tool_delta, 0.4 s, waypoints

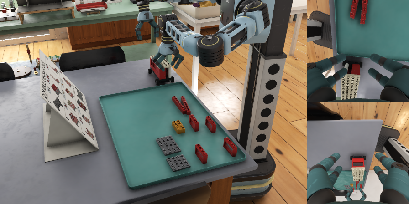R -47 591 1661, 11 94 -33, 95 -1 31, 80, tips 19 -48 131, 19 48 131, -19 48 131, -19 -48 131. L 49 628 1317, -1 100 1, -91 0 -41, 47, tips 19 32 116, 19 -31 115, -19 -31 115, -19 32 115. Base. Camera 1510, -2 52 85, 100 3 0

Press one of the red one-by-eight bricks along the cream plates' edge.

R500500500500500500501t500500500i500500500m500500500r500500500 L579514525500501494501t500500500i500500500m500500500r500500500 B500500500
